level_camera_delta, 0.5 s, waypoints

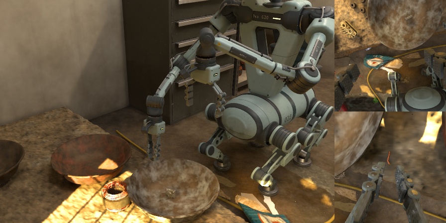R -72 782 1218, -6 99 -13, -77 4 64, 22. L 115 462 989, 0 100 0, -68 0 73, 116. Camera 1025, -1 42 91, 100 1 0

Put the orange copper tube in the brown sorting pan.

R495568484501500501500
